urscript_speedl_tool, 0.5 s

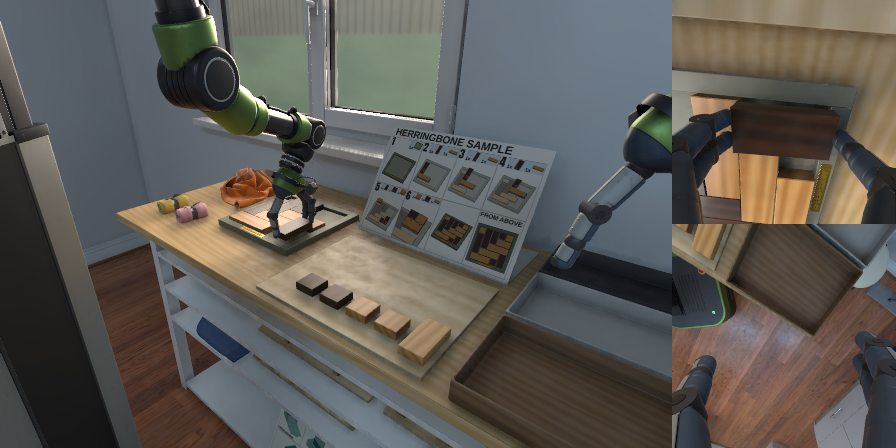R 296 195 344, 0 100 0, 100 0 -6, 126, tips 0 -75 146, 12 74 147, -12 74 147. L -115 436 948, 3 100 4, -66 5 -75, 91, tips 0 54 145, 12 -54 146, -12 -54 147. Base. Camera 1269, 0 42 91, 100 1 0

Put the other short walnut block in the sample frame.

speedl(in_tool([0.000, 0.000, 0.000, 0.00, 0.00, 0.00]), a=5) # right
rq_move(0) # right
set_thumb([0.000, 0.000, 0.000]) # right
set_index([0.000, 0.000, 0.000]) # right
set_middle([0.000, 0.000, 0.000]) # right
speedl(in_tool([-0.001, -0.001, 0.011, 0.00, 0.00, 0.00]), a=5) # left
rq_move(102) # left
set_thumb([0.000, 0.000, 0.000]) # left
set_index([0.000, 0.000, 0.000]) # left
set_middle([0.000, 0.000, 0.000]) # left
set_base([0.000, 0.000, 0.000])
